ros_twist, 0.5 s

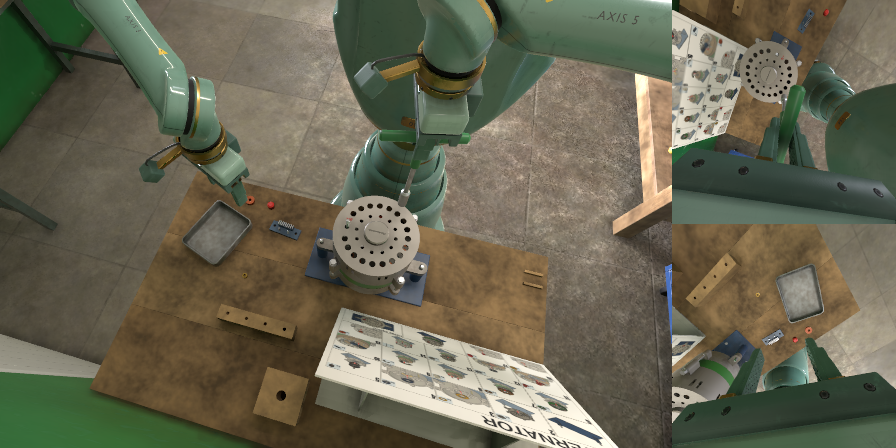R 404 -297 983, 0 0 -100, -41 -91 0, 58. L 340 8 1141, 1 0 -100, -97 -23 -1, 14. Base. Camera 675 -20 1574, -40 -11 -91, -28 96 0

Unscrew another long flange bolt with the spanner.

right_twist: {linear: {x: 0.000, y: 0.000, z: 0.000}, angular: {x: 0.00, y: 0.00, z: 0.00}}
right_gripper: {position: 0.058}
left_twist: {linear: {x: -0.001, y: -0.048, z: -0.003}, angular: {x: 0.00, y: 0.01, z: -2.02}}
left_gripper: {position: 0.000}
cmd_vel: {linear: {x: 0.000, y: 0.000}, angular: {z: 0.000}}
